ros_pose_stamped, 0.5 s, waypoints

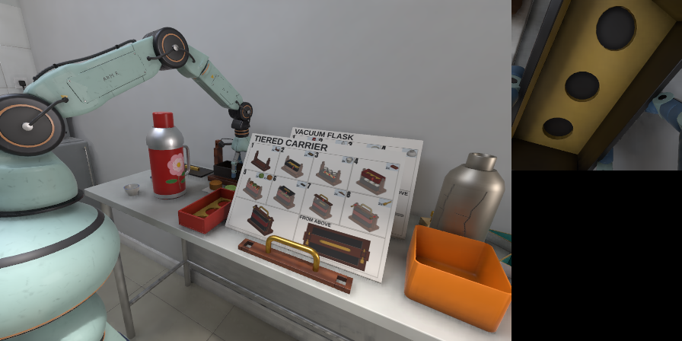R 589 -277 917, 12 -3 -99, 96 -24 12, 104, tips 0 -79 146, 34 35 147, -39 35 149. Base. Camera -342 -585 1238, 91 25 -32, 27 -96 3
pose: {position: {x: 0.5891, y: -0.2772, z: 0.9174}, orientation: {x: 0.787, y: 0.614, z: 0.038, w: 0.048}}
gripper: {position: 0.1040}
thumb: {thumb_x: 0.0000, thumb_y: -0.0793, thumb_z: 0.1459}
index: {index_x: 0.0343, index_y: 0.0346, index_z: 0.1465}
middle: {middle_x: -0.0389, middle_y: 0.0345, middle_z: 0.1493}
base: {forward: 0.0000, left: 0.0000, turn_left: 0.000}

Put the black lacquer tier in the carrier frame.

pose: {position: {x: 0.5887, y: -0.2770, z: 0.9153}, orientation: {x: 0.787, y: 0.614, z: 0.038, w: 0.046}}
gripper: {position: 0.1421}
thumb: {thumb_x: 0.0000, thumb_y: -0.0857, thumb_z: 0.1442}
index: {index_x: 0.0700, index_y: 0.0460, index_z: 0.1445}
middle: {middle_x: -0.0715, middle_y: 0.0469, middle_z: 0.1444}
base: {forward: -0.0006, left: 0.0003, turn_left: 0.000}
